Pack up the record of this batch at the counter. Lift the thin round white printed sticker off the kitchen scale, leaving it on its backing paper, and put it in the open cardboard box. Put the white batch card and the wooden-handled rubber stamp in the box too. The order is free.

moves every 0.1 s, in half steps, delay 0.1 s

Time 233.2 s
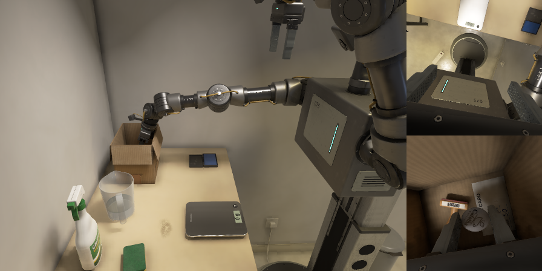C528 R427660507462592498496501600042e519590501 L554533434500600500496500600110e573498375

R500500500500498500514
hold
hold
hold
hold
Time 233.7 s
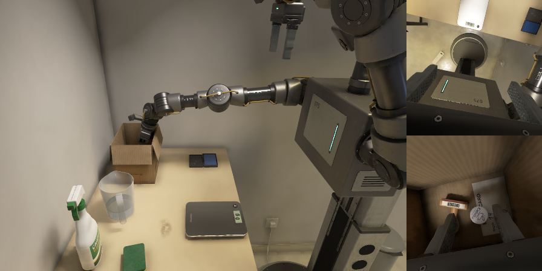C528 R427660507462592498496501600056e519590501 L554533434500600500496500600110e573498375

hold
R502492500e499488506
R502478500500502502500e500470516
R502454500501502504500e497442535
R504432497501500506500e501422557
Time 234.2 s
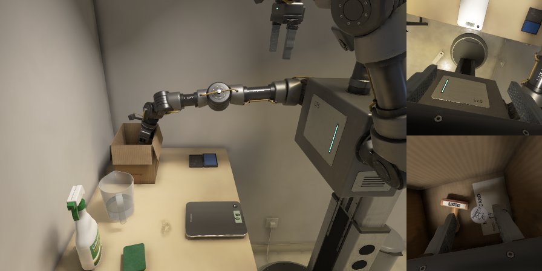C528 R427658507461592498496500600056e518585504 L554533434500600500496500600110e573498375

R505408495500500510500e509412573
R507396493500500512500
R509386491500500512500
R512386488499498508500
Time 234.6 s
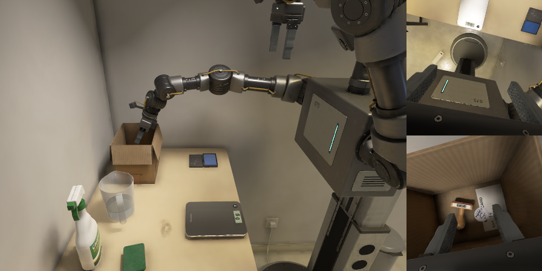C528 R428640506454589499497500600056e521568518 L554533434500600500496500600110e573497375

R524392486500498498500
R544408485501498480500
R553434488501500469500e501450427
R549454488501500469500e499466417
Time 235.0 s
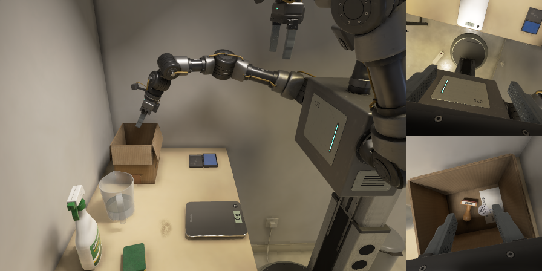C528 R434620504459591498495500600056e523555514 L554533434500600500496500600110e573498375

R533474493501500478500
hold
hold
hold
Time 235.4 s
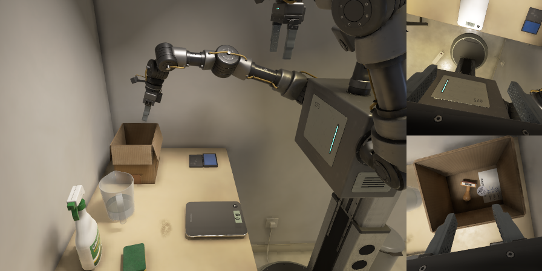C528 R439615502471596498495500600056e522553506 L554533434500600500496500600110e573498375

hold
hold
hold
hold
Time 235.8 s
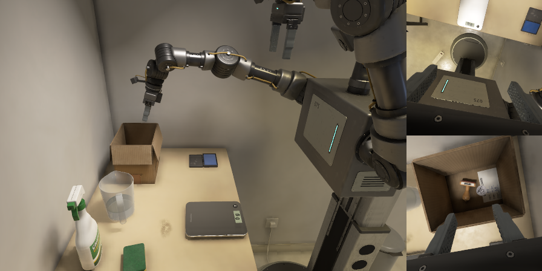C528 R439615503471596498495500600056e522553506 L554533434500600500496500600110e573498375

hold
hold
hold
hold
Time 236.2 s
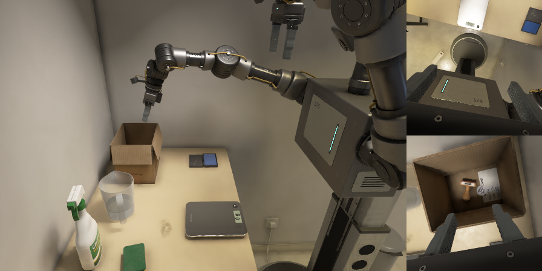C528 R439615503471596498495500600056e522554506 L554533434500600500496500600110e573498375

hold
hold
hold
hold
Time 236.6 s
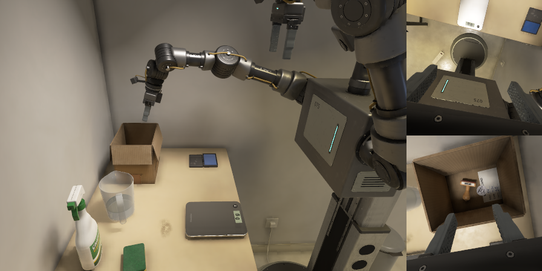C528 R439615503471596498495500600056e522554506 L554533434500600500496500600110e573498375

hold
hold
